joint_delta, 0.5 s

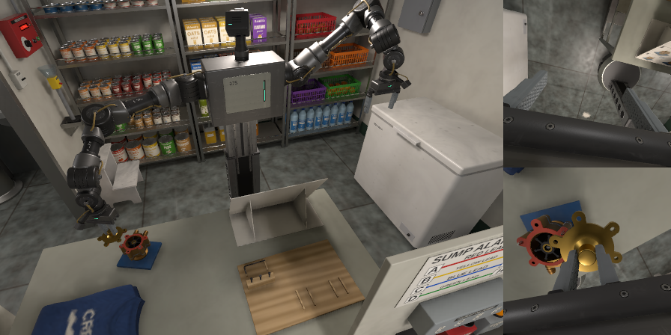R joints 89 70 -118 67 -62 11 -69, 431 -675 163, 1 0 -100, -37 -93 0, 25. L joints -6 131 3 115 -66 35 126, 372 517 482, 0 0 -100, 0 -100 0, 110. Torso joints 939. Base. Camera 1243 -274 1023, -75 19 -63, 27 96 -4

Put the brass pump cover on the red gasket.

R494477532590487450601475 L501500499501500500500500 B500500500
